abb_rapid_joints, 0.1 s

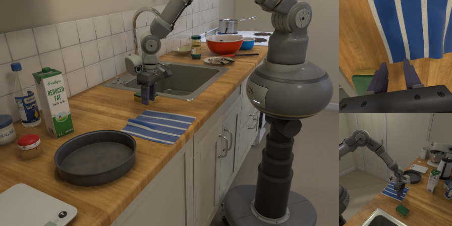R joints -3 53 -10 91 6 32 35, 593 -57 968, 9 -9 -99, 68 74 -1, 35. Torso joints 255. Camera 769 938 1380, -23 -87 -43, -96 27 -4
MoveAbsJ [-3.1,52.6,-10.0,90.7,5.6,31.7,35.4], vmax, fine, tool0;
g_MoveTo 35.0;
Set_torso [255.0];

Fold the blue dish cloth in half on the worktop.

MoveAbsJ [-1.2,56.1,-9.4,87.7,5.7,30.6,34.0], vmax, fine, tool0;
g_MoveTo 30.0;
